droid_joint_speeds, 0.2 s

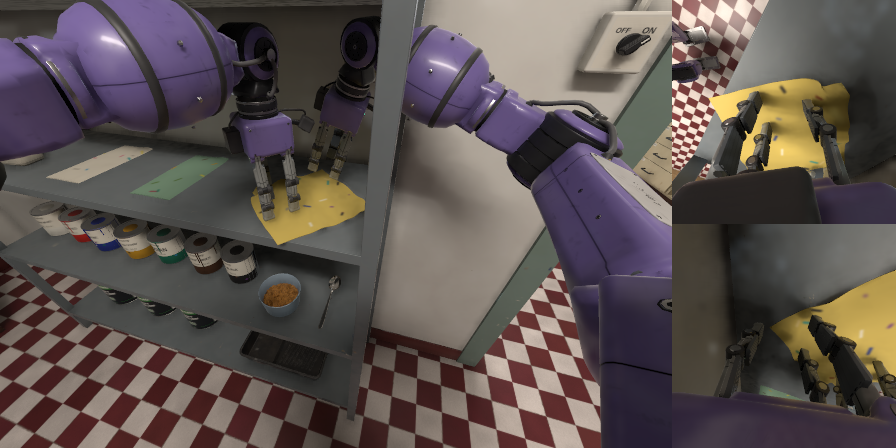R joints 97 78 -38 86 84 -89 -19, 727 -306 970, 34 13 -93, -72 67 -17, 60. L joints 137 28 -82 61 -77 93 -23, 658 -143 947, 0 0 -100, 100 6 0, 56. Torso joints 293. Camera 214 -42 1229, 68 -38 -62, -48 -87 0

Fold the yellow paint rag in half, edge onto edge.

[0.00, 0.00, 0.00, -0.01, 0.00, 0.00, -0.01, 0.53, 0.00, -0.01, 0.00, -0.02, 0.00, 0.00, -0.01, 0.56, 0.000]
